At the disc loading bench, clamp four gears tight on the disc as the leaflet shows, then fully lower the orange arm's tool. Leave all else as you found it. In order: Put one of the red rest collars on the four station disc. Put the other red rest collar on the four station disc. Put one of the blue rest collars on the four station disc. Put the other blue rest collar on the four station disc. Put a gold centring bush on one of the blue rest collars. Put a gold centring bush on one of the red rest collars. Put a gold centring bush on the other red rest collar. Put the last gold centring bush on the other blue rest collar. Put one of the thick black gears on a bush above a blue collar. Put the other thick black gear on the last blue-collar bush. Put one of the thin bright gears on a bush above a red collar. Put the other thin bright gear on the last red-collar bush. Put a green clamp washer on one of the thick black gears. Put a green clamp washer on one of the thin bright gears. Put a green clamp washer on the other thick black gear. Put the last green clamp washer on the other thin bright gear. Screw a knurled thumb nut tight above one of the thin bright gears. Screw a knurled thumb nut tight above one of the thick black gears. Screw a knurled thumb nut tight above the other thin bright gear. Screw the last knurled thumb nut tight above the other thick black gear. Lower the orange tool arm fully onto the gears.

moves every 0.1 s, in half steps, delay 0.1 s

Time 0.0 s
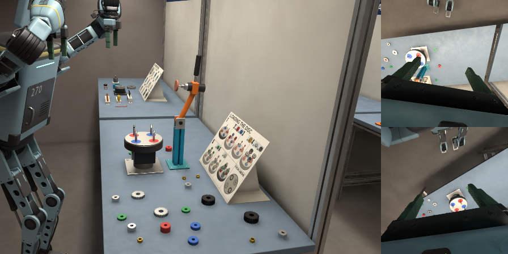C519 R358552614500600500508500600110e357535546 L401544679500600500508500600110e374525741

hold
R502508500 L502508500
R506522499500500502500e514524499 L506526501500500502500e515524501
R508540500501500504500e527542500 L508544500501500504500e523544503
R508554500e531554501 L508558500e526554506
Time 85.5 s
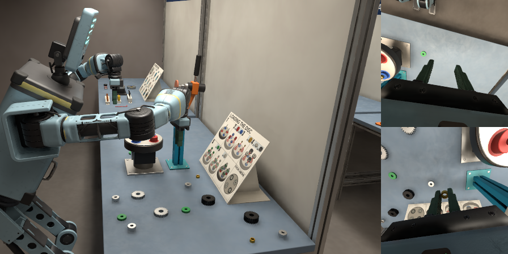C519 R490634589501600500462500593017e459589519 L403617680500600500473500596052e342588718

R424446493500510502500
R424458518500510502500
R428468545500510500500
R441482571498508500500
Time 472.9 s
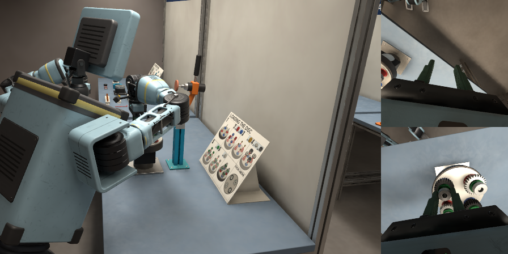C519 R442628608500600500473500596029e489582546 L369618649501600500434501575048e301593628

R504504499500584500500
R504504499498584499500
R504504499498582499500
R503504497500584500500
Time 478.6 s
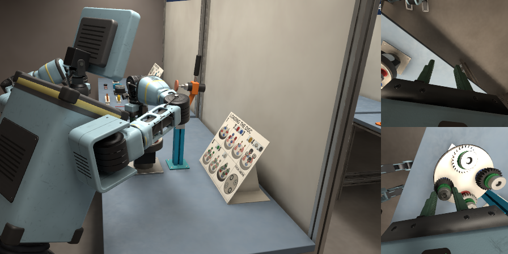C519 R443629608500600500540500592038e489583546 L370618649501600500434501575048e301593628

R500500500500392500500
R500500500500392500500
R500502500500392500500
R500500500500392500500
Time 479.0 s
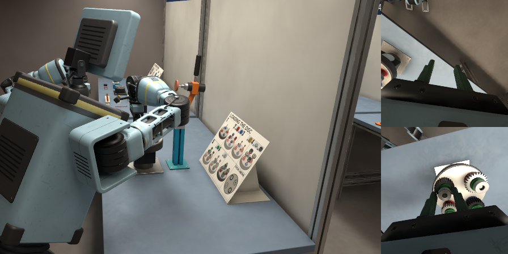C519 R443629608500600500461500592038e489584547 L370618649501600500434501575048e301593628

R500500500500392500500
R500500500500392500500
R500500500500394500500
R500500500500396500500
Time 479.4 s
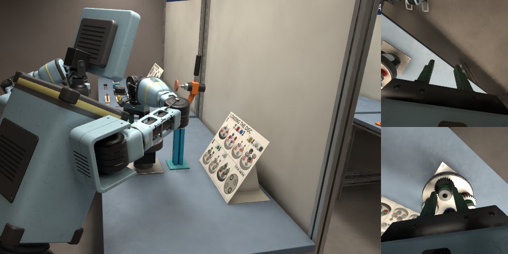C519 R443629608500600500407500536038e489586547 L370618649501600500434501575048e301593628

R500500500500404500500
R500500500500422500500
R500500500500442500500
R500500500500464500500
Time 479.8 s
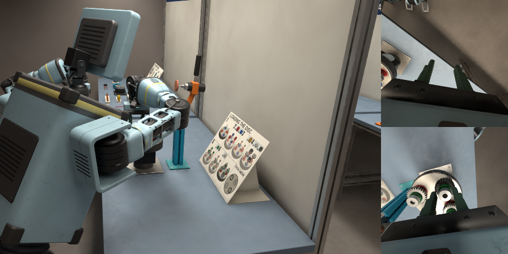C519 R443629608500600500404500473038e489588547 L370618649501600500434501575048e301593628

hold
hold
R498500500500500500462
hold
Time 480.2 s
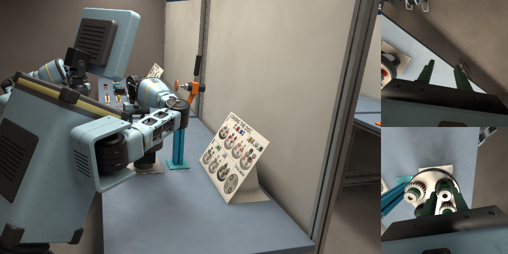C519 R443629608500600500407500462035e489588547 L370618649501600500434501575048e301593628

hold
hold
hold
R500500500500514500500
R500500500500532500500
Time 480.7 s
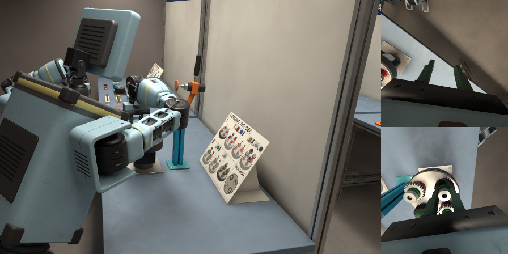C519 R443629608500600500407500463029e489588547 L370618649501600500434501575048e301593628

R500500500500554500500
R500500500500574500500e500486498
R500500500500590500500
R502500501500598500500
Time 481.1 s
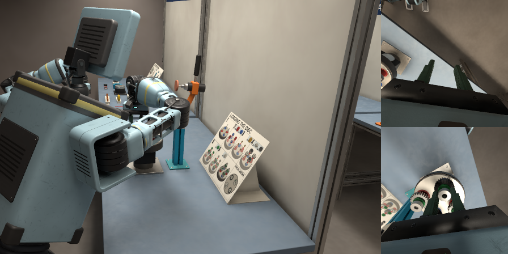C519 R443629608500600500400500508029e489587547 L370618649501600500434501575048e301593628

R502500501500604500500
R502500501500606498500
R502500501500604500500
R502500500500604500500
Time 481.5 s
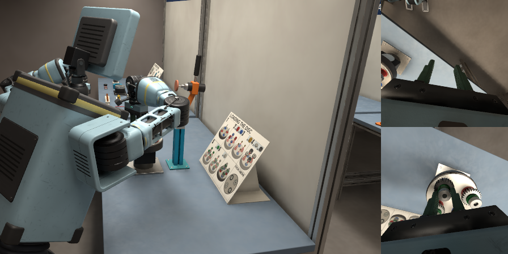C519 R443629608500600500434500575029e489585547 L369619649501600500434501575048e301592628

R502500500500604498500
R502500500500604500500
R502500500500604500500
R502500500498604499500
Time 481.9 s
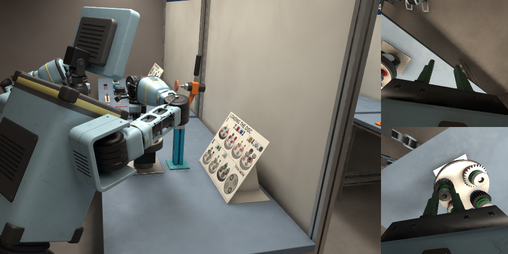C519 R443629608500600500505500600029e489584547 L369619649501600500434501575048e301592628

R502500500498604500500
R501498498500604500500
R501498498500604500500e501484498
R503500497498604500500
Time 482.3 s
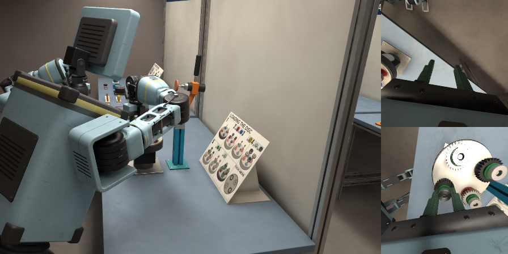C519 R443629608500600500574500568029e489582546 L370619650501600500434501575048e301592628

R501500498498604500500
R501500498498606500500
R501500498498604500500
R501500498498604500500e497482497
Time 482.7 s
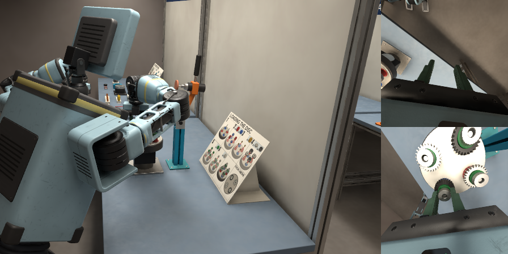C519 R443629608500600500600500496029e489579546 L370619649501600500434501575048e301592628

R501498498498604500500
R501498498498604500500
R501498498500604500500
R501498498500604500500
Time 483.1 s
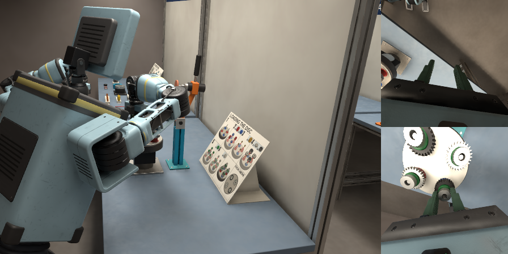C519 R443629608500600500569500428029e488576545 L370619649501600500434501575048e301592628

R500498498498604500500
R500498498498604500500
R500498498500600500500
R500498498498592499500
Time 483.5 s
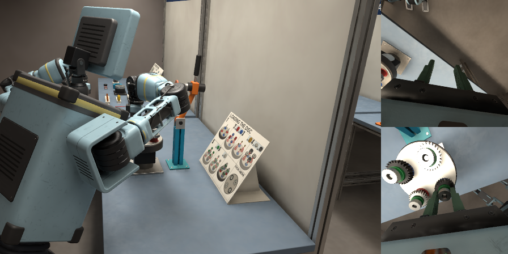C519 R443629608500600500499500400029e488573544 L370618649501600500434501575048e301592628

R500498500498576500500e489480498
R500498500500558500500
R500498500500534500500
hold
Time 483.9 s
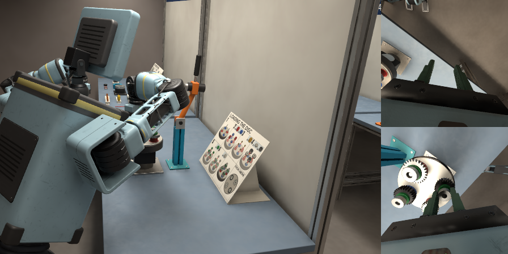C519 R443629608500600500450500413029e486569544 L369619649501600500434501575048e301593628

R500498500500502500500
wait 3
R500496500
hold
hold
R500496500500500500514
R500496500500500500509
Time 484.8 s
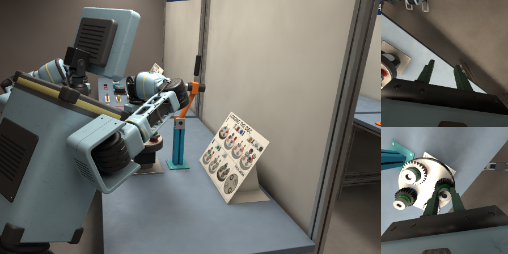C519 R443629608500600500448500415029e486569544 L370619649501600500434501575048e301593628

R500496500
hold
R500502500500496500500
R500502500500484500500
